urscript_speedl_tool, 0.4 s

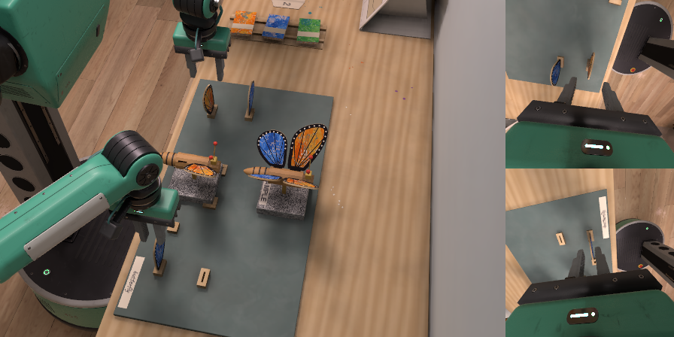R -194 885 520, -1 100 -5, -98 0 20, 21. L -115 868 922, 1 100 6, -98 0 19, 50. Camera 1015, -1 80 60, 100 1 0

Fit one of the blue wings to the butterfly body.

speedl(in_tool([-0.002, 0.000, 0.009, 0.01, 0.01, -0.01]), a=5) # right
rq_move(207) # right
speedl(in_tool([0.000, 0.000, 0.000, 0.00, 0.00, 0.00]), a=5) # left
rq_move(138) # left
